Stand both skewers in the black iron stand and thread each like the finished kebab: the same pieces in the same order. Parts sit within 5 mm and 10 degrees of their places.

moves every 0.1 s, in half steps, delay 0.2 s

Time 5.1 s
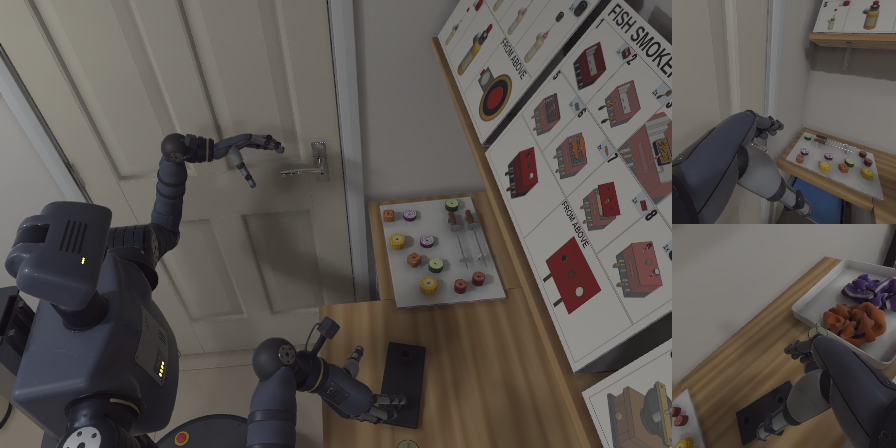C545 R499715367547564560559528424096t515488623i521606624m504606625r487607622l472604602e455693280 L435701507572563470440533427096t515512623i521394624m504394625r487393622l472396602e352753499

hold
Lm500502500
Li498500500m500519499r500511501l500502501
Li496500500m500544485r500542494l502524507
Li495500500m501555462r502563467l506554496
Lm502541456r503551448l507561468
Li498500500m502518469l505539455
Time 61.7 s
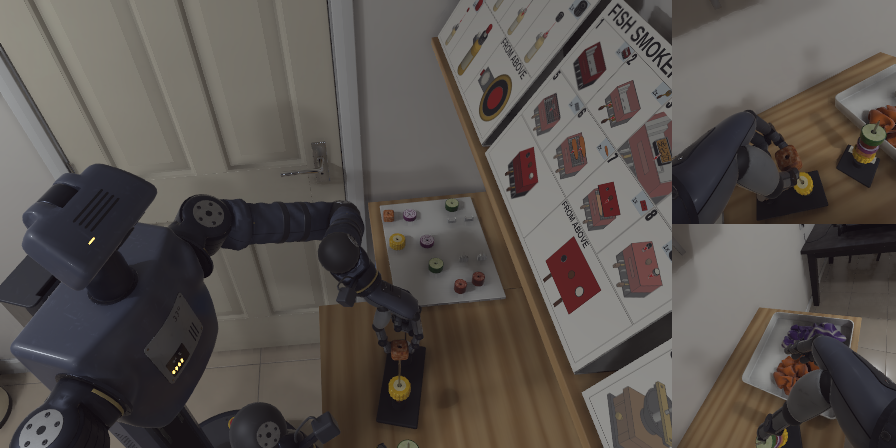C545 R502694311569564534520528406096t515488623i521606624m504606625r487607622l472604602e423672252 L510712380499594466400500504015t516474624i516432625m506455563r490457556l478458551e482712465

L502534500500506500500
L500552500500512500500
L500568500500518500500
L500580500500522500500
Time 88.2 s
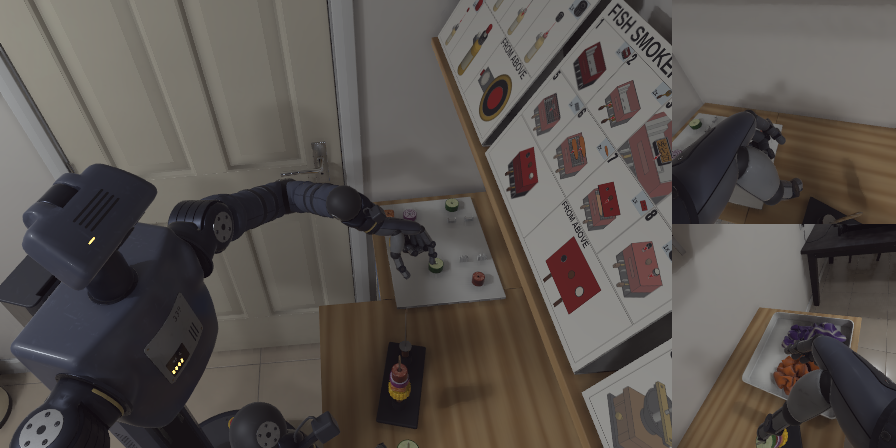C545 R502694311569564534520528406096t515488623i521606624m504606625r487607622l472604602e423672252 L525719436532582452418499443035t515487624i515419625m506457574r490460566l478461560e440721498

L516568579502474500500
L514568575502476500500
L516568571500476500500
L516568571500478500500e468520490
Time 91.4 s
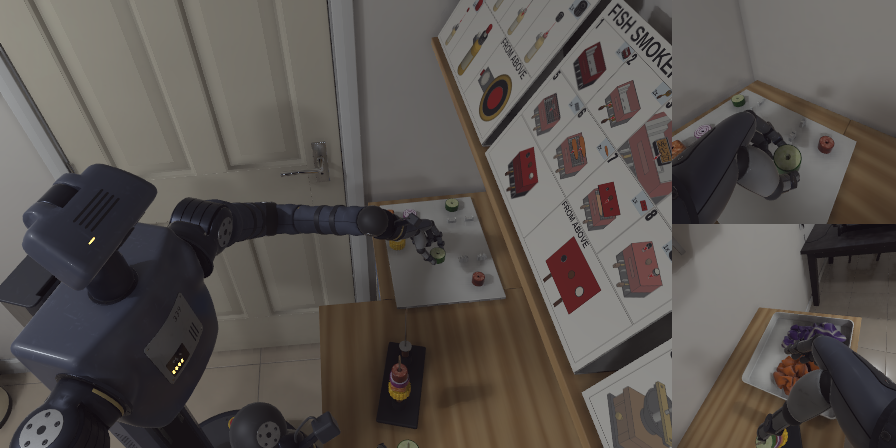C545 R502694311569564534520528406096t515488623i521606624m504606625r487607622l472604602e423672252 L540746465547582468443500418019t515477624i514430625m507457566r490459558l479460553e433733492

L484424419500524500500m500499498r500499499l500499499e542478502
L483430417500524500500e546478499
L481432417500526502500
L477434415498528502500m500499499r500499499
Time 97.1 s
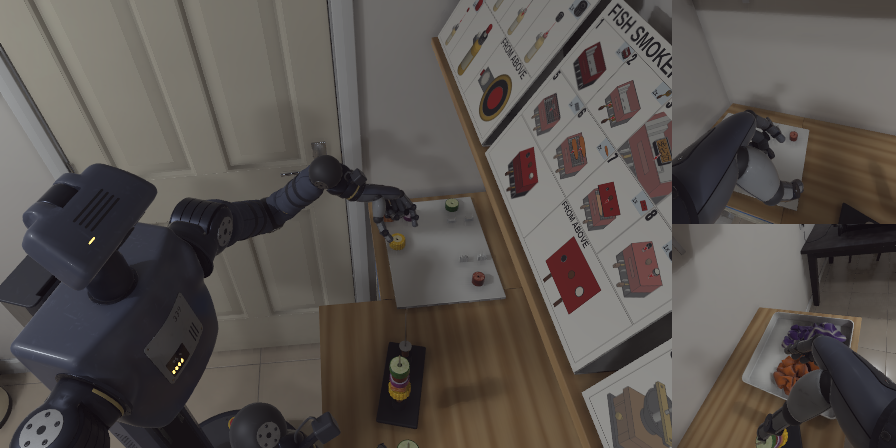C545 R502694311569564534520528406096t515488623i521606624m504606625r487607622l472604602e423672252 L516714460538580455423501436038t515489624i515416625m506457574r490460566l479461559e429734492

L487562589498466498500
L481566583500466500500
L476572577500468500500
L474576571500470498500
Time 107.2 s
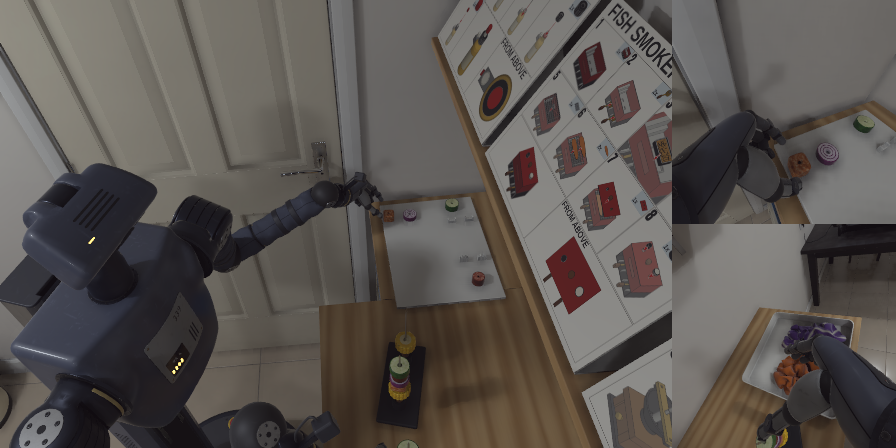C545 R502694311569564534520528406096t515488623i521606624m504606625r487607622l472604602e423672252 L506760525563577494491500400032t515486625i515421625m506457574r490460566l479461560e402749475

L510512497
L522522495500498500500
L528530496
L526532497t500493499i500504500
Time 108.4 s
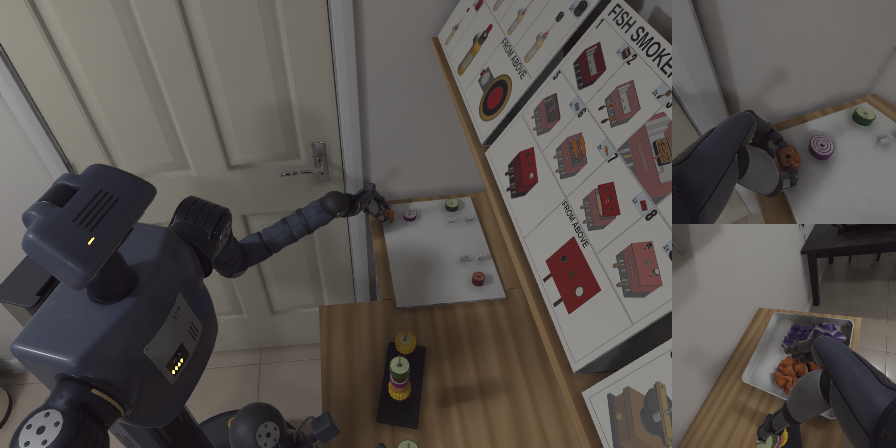C545 R502694311569564534520528406096t515488623i521606624m504606625r487607622l472604602e423672252 L512768524563577495492500400015t515474624i515431625m506457572r490460564l479461559e406751472

L502456494500504500500m500500497e501488520
L505436482500508500500m500500497r500500497l500500498e498482530
L506420464500516500500m500500497r500500497l500500498
L509416446500522500500
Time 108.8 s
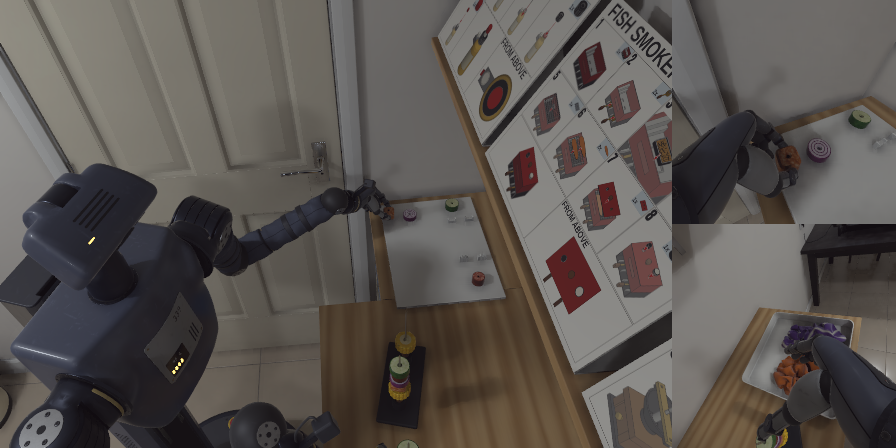C545 R502694311569564534520528406096t515488623i521606624m504606625r487607622l472604602e423672252 L512762523563577494490500400014t515473624i515431625m506457569r490460561l479460555e406749475

L514420433500526500500m500500497r500499497l500499498
L516432421500528500500
L517444413500530500500e513484525
L517448409500532500500i503517495m500499498r500499499l500499499e517482525
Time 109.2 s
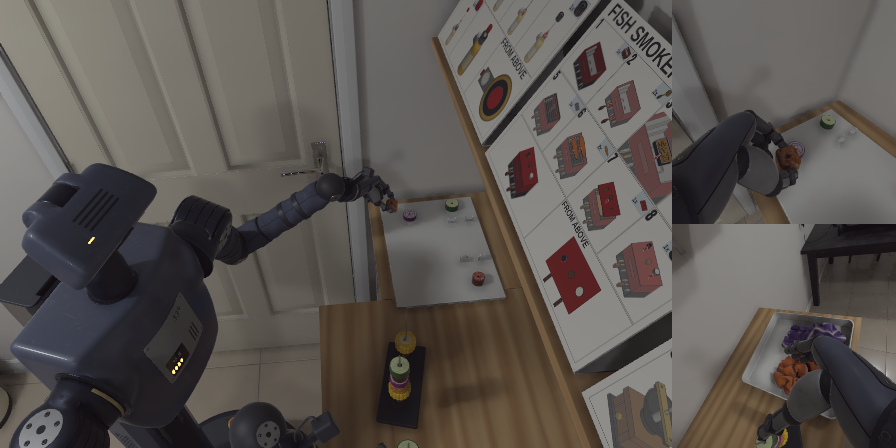C545 R502694311569564534520528406096t515488623i521606624m504606625r487607622l472604602e423672252 L515743508561577482471500404014t515473624i515431625m506457565r490459558l478460553e408745481

L517452409498534500500e523482523
L515454407498536500500
L513460405500536500500m500499499r500499499l500499499
L511460404500536500500
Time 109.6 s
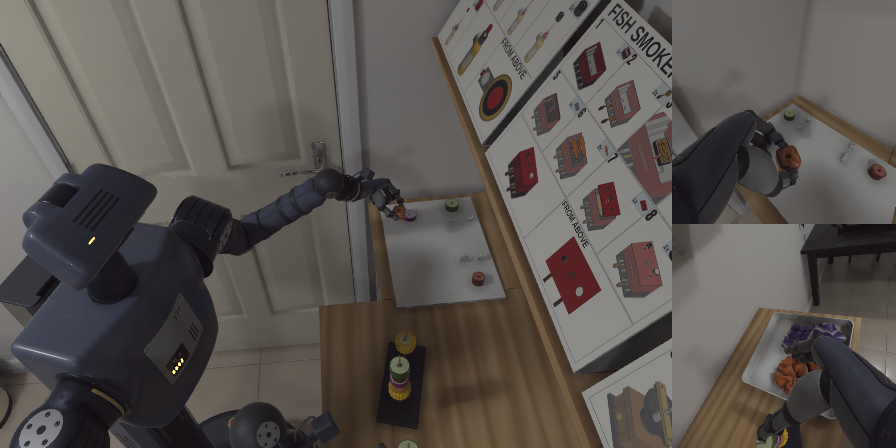C545 R502694311569564534520528406096t515488623i521606624m504606625r487607622l472604602e423672252 L518733490556577469452500413014t515473624i516432625m506456563r490459557l478459552e412742486

L509460404498536500500
L512460400498536500500e545474523
L514462399500536500500
L510464396500536500500
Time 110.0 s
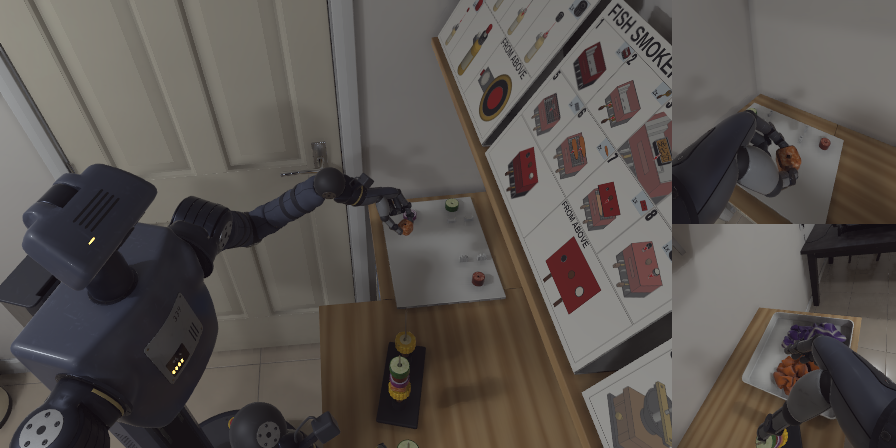C545 R502694311569564534520528406096t515488623i521606624m504606625r487607622l472604602e423672252 L520724468546577456430500429015t514473624i516432625m506455562r490458556l478458551e421738490

L504466396498534500500
L502470398498532500500
L500474400498530500500t503484495r499499500
L496478400500528500500
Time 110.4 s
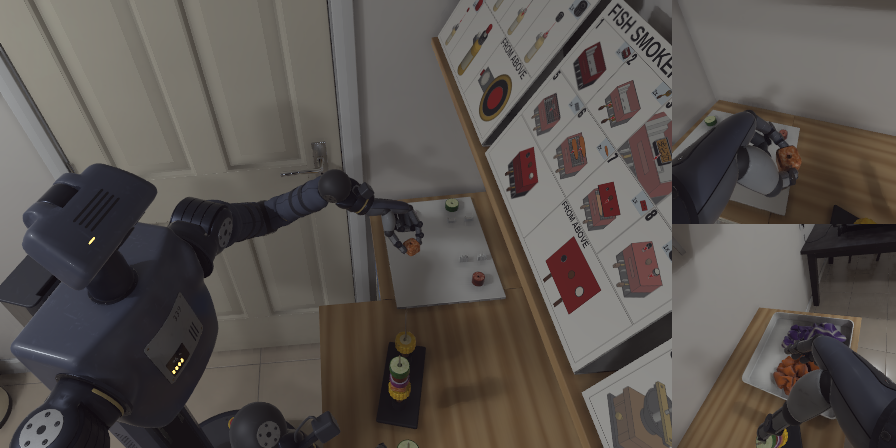C545 R502694311569564534520528406096t515488623i521606624m504606625r487607622l472604602e424672252 L521717445532577445414500449015t514473624i516432625m506455562r490458556l478458551e434732493

L494482397500526500500
L490484397498522500500
L487488403498516500500
L484494427498510498500
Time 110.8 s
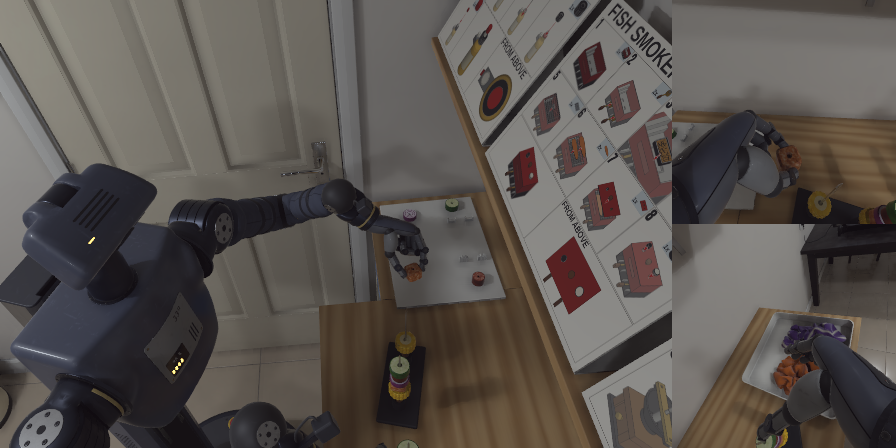C545 R502694311569564534519528406096t515488623i521606624m504606625r487607622l472604602e424672252 L519712420519578440405500469015t515473624i516432625m506455562r490457556l478458551e448727490

L485500453
L489502477498500500500
hold
hold
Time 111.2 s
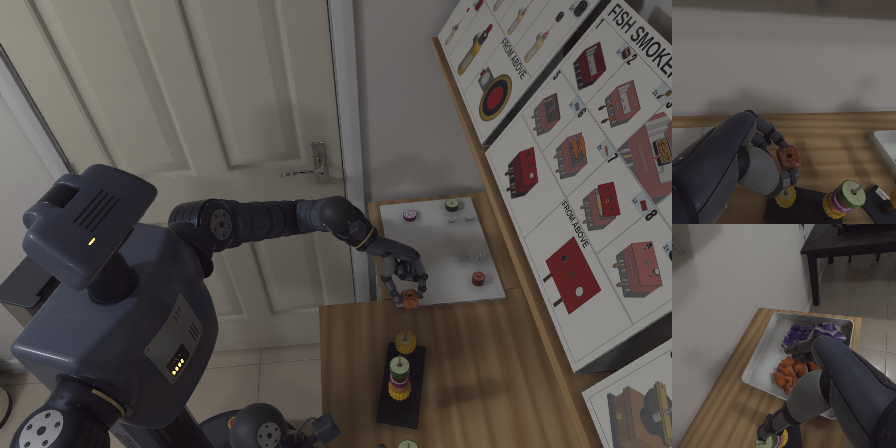C545 R502694311569564534520528406096t515488623i521606624m504606625r487607622l472604602e424672252 L516712408517577439404500473015t515473624i516432625m506455562r489457556l478458551e454728485

hold
L496508500
L494518500
L494526500500504500500
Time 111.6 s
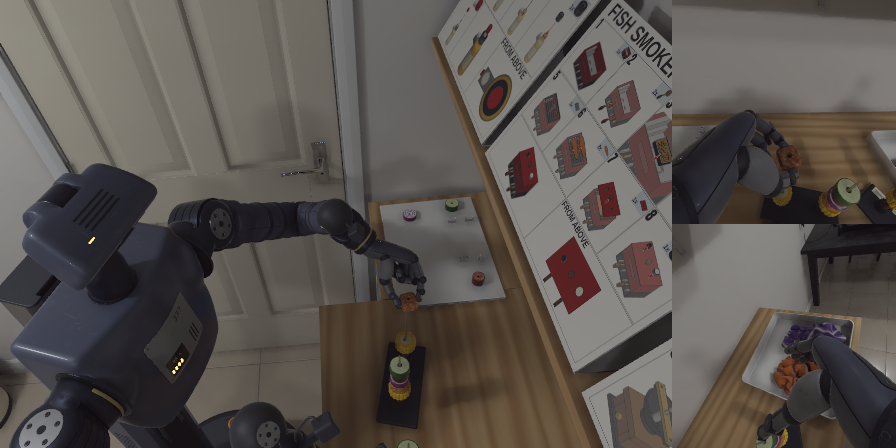C545 R502694311569564534520528406096t515488623i521606624m504606625r487607622l472604602e423672252 L516712408517577439404500473015t515473624i516432625m506455562r489457556l478458551e453729485

L498530502500510500500
L500540502500520500500
L502550502500528500500
L502558502500532500500
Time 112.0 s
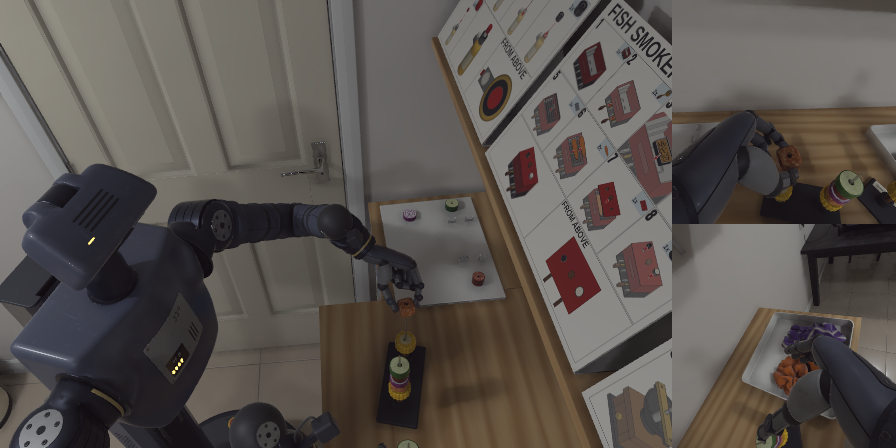C545 R502694311569564534520528406096t515488623i521606624m504606625r487607622l472604602e423672252 L515718408514577438402500479015t515473624i516432625m506455562r489457556l478458551e447731487

L502562500500534500500
L504562500500534500500
L506560500498534500500
L504552498498530500500
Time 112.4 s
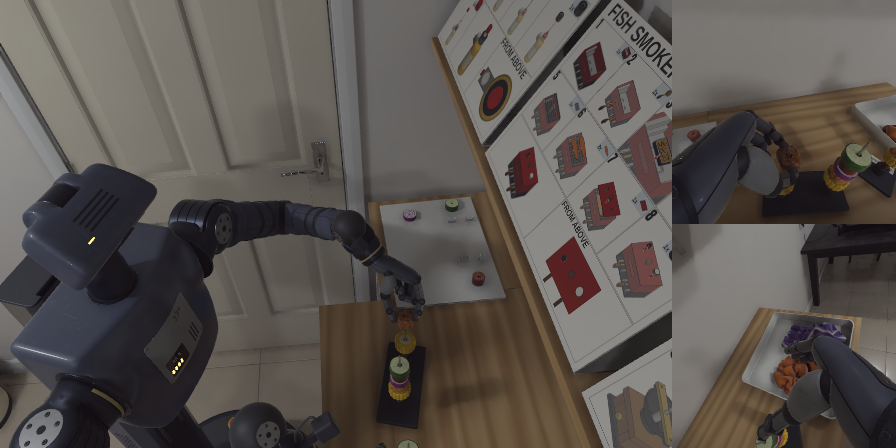C545 R502694311569564534520528406096t515488623i521606624m504606625r487607622l472604602e423672252 L515731408498577437400500503015t515473624i516432625m506455562r489457556l478458551e440731491

L498542498500522498500t502488497i501512497
L498532500500514498500t500496499i500504499
L498526502500506500500t500501500i500499500
L498514502t500502500i500498500
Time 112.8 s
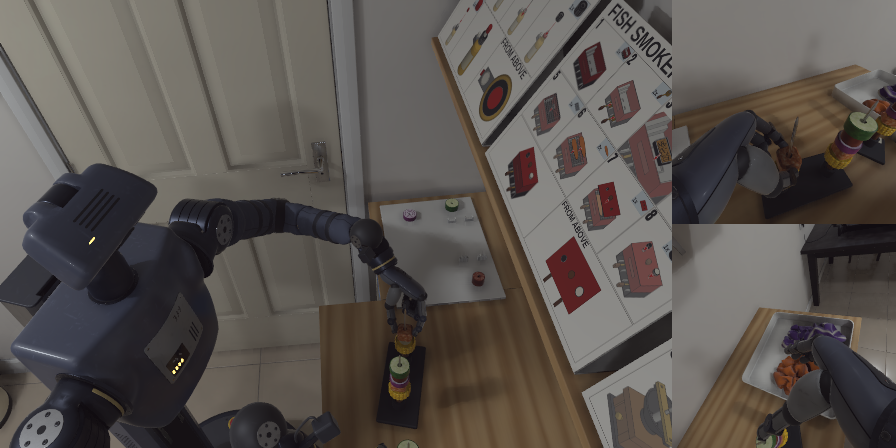C545 R502694311569564534520528406096t515488623i521606624m504606625r487607622l472604602e423672252 L515743408485577438403500524016t516473624i516431625m506455562r489457556l478458551e438731491

Lt500503500i500497500
Lt500504500i500496500
Lt500510500i500491500m500501505r500502503l501502503
Li500494500m500502507r500502506l501503504
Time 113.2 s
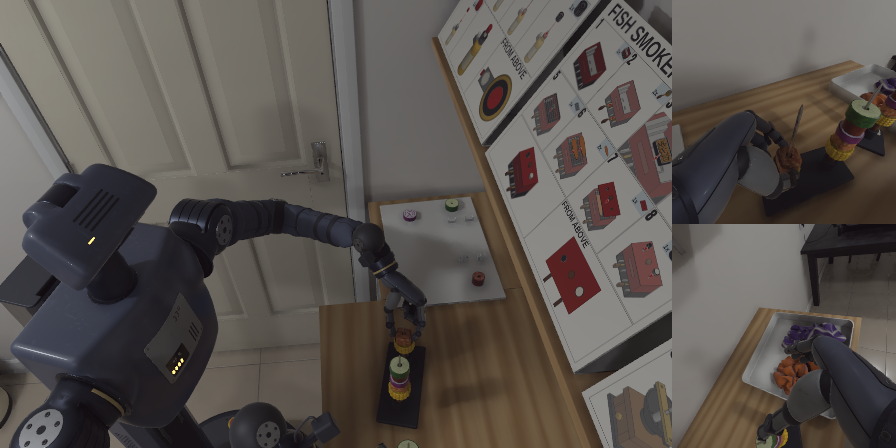C545 R502694311569564534520528406096t515488623i521606624m504606625r487607622l472604602e423672252 L514745408484577438403500525020t515476624i516428625m506455562r489457556l478458551e437732491

Lm500501508r500501504l500501504
Li499499500m500500506r500500502l500501502
L500500504m500500505r500500502l500500502
L501502524502496500500
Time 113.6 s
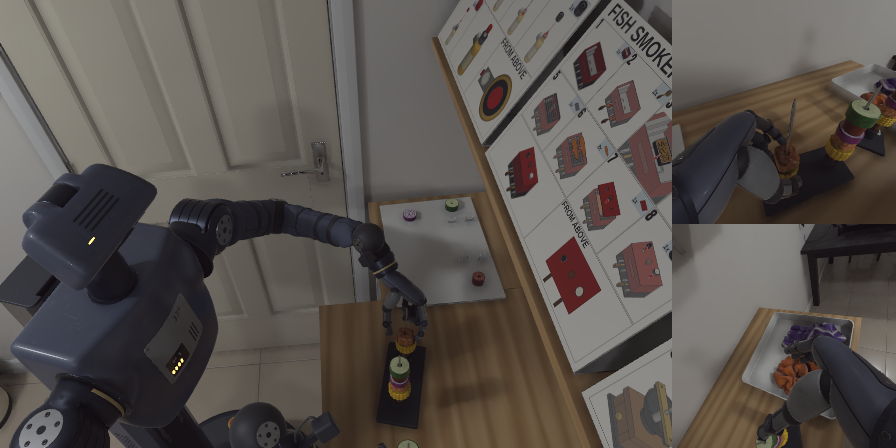C545 R502694311569564534520528406096t515488623i521606624m504606625r487607622l472604602e423672252 L514745408484577438403500525031t515485624i516422625m506457570r490459561l478460555e437732491

L501504548502490500500r500500502l501500502
L500506576500482500500r500500502
L497506596500474500500r500500502l501500502
L496508606502468500500r500500502
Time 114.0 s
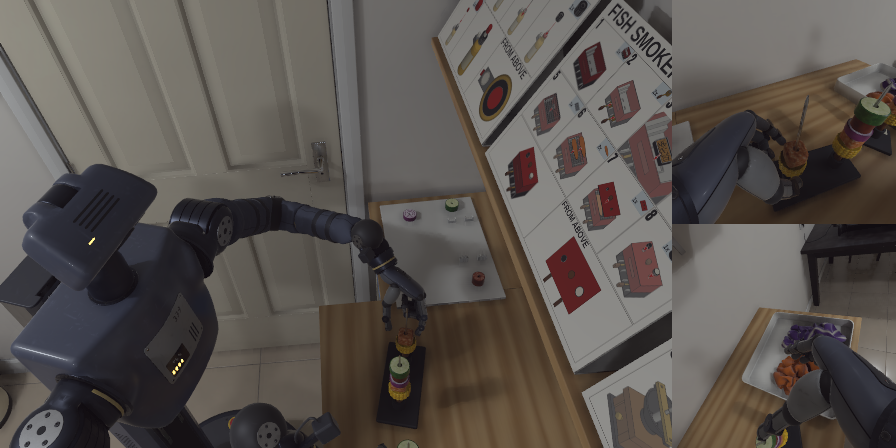C545 R502694311569564534520528406096t515488623i521606624m504606625r487607622l472604602e423672252 L515746418489577438401500517032t515485624i515421625m506457574r490459563l478460557e431729496

L498510606502464502500l500500502
L498510602502462502500r500501501
L498508600502462500500t500502500i500498500r500501501
L503506598502462500500
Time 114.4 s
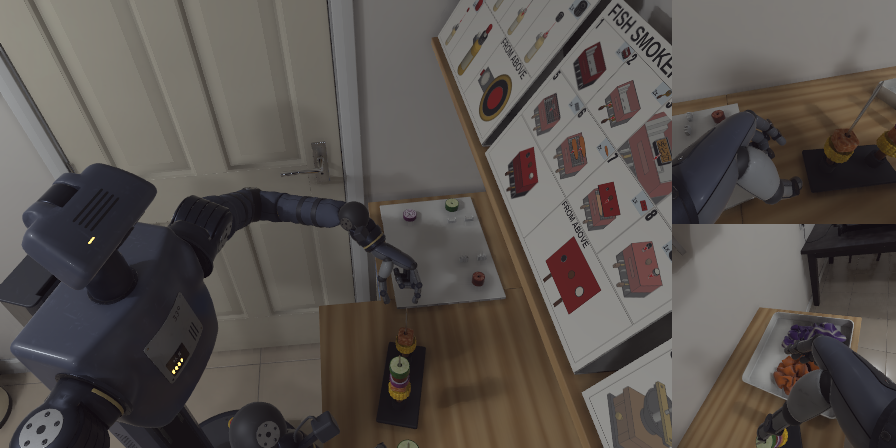C545 R502694311569564534520528406096t515488623i521606624m504606625r487607622l472604602e423672252 L515747438503578437400499495032t515486624i515421625m506457574r490459565l478461559e415728499

L505504596502460502500
L505506594502460502500
L503510592502462502500
L503510592504462502500
